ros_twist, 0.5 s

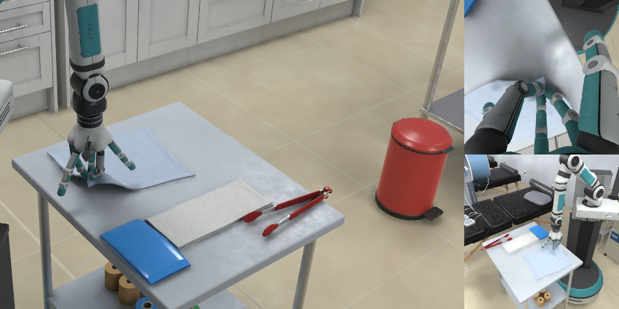R 259 -253 54, 0 0 -100, 73 69 0, 3, tips 0 -9 147, 98 -32 141, 7 7 148, -6 7 146, -100 -32 140. Camera -1278 -594 1179, 83 0 -55, 6 -99 9

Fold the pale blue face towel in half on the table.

twist: {linear: {x: 0.081, y: -0.128, z: 0.079}, angular: {x: 0.00, y: 0.00, z: -0.66}}
gripper: {position: 0.020}
thumb: {thumb_x: 0.000, thumb_y: 0.000, thumb_z: 0.000}
index: {index_x: -0.012, index_y: 0.003, index_z: 0.006}
middle: {middle_x: 0.000, middle_y: 0.000, middle_z: 0.000}
ring: {ring_x: 0.000, ring_y: 0.000, ring_z: 0.000}
little: {little_x: 0.000, little_y: 0.000, little_z: 0.000}
